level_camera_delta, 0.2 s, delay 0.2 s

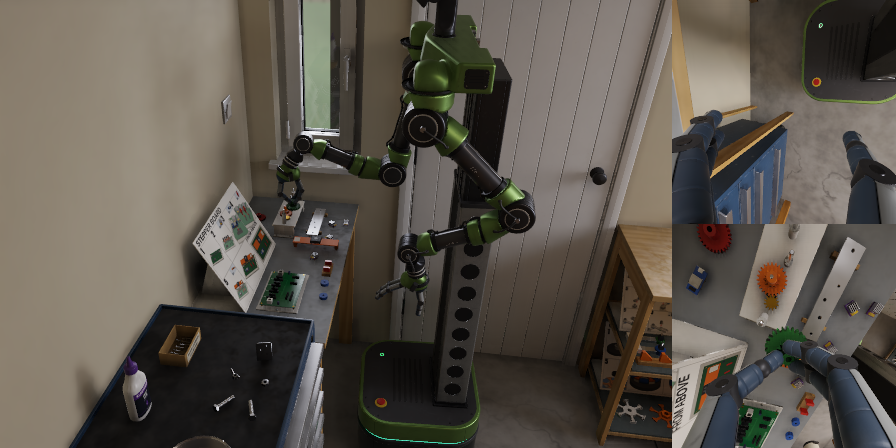R -165 1116 2011, 7 100 2, 94 -8 32, 1, tips 0 -9 144, 12 7 145, -12 11 146. L 217 1270 1578, -37 92 14, 91 39 -16, 126, tips 0 75 145, 12 -74 147, -12 -74 147. Base. Camera 2083, 0 52 85, 100 0 0

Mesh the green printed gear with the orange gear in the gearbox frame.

R487513602501517500499t500509497i500496499m500489495 L500500500 B500500500
